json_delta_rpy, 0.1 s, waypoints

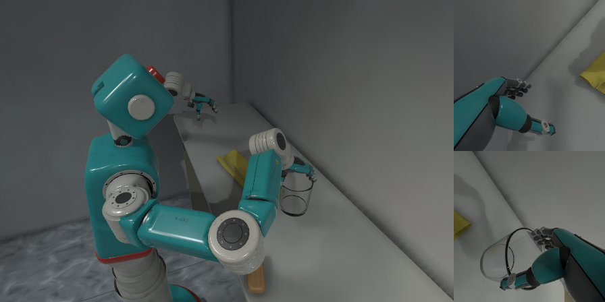R 438 -133 129, 7 0 -100, 100 6 7, 63, tips 12 -8 81, 14 75 79, 2 75 81, -9 73 79, -18 69 67. L 329 267 153, 17 4 -99, -96 -21 -17, 59, tips 10 4 82, 14 -65 83, 3 -65 83, -9 -66 80, -18 -65 70. Camera 136 -535 546, 26 79 -56, 94 -33 -3

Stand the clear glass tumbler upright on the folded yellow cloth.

{"right": {"position": {"x": -9.6, "y": 70.3, "z": 1.7}, "rotation": {"roll": 0.4, "pitch": 0.0, "yaw": 13.5}, "grip": 0.91, "thumb": {"thumb_x": -5.2, "thumb_y": 23.7, "thumb_z": 0.9}, "index": {"index_x": -1.6, "index_y": -16.6, "index_z": 4.7}, "middle": {"middle_x": 0.3, "middle_y": -12.8, "middle_z": 1.6}, "ring": {"ring_x": 2.0, "ring_y": -11.1, "ring_z": 2.0}, "little": {"little_x": -0.2, "little_y": 0.3, "little_z": -0.1}}, "left": {"position": {"x": -0.1, "y": 0.1, "z": -0.2}, "grip": 0.93, "thumb": {"thumb_x": 0.1, "thumb_y": 0.0, "thumb_z": 0.0}, "middle": {"middle_x": 0.0, "middle_y": -0.2, "middle_z": 0.0}, "ring": {"ring_x": 0.0, "ring_y": -0.2, "ring_z": 0.0}, "little": {"little_x": -0.1, "little_y": -1.3, "little_z": 0.0}}}
